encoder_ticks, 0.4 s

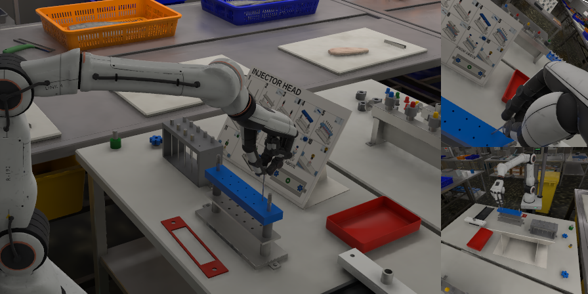R joints 33 -4 101 6 54 -46, 570 -233 1084, 7 0 -100, 98 -18 7, 0, tips 21 54 177, 34 74 178, 9 77 177, -15 60 82, -31 59 74. Torso joints 401. Base. Camera -425 -1088 1811, 62 63 -46, 72 -69 4
2422,2001,3199,2122,2667,1524,0,21,54,177,34,74,178,9,77,177,-15,60,82,-31,59,74,401,0,0,2048

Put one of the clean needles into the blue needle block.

2423,2004,3242,2156,2614,1512,0,22,60,174,33,71,177,9,75,176,-15,60,82,-30,59,74,401,0,0,2048
